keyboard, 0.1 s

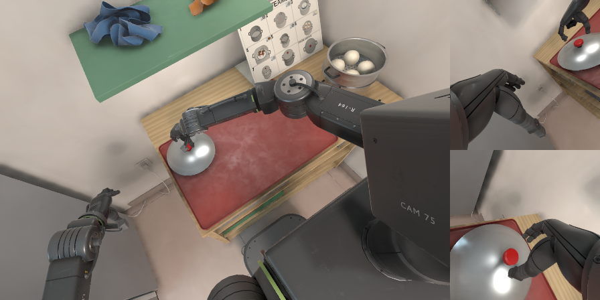R -248 690 397, 0 100 0, -88 0 47, 62, tips 13 2 104, 20 76 105, 5 76 105, -8 34 55, -18 33 50. L -388 586 128, -4 100 8, 41 9 -91, 81, tips 13 10 103, 18 -89 104, 3 -90 105, -11 -90 102, -24 -88 86. Base. Camera 793, -11 89 45, 99 13 0

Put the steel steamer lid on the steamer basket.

R> d1 f11 x3 thumb 0 4 0 index 0 -3 0 middle 0 -3 0
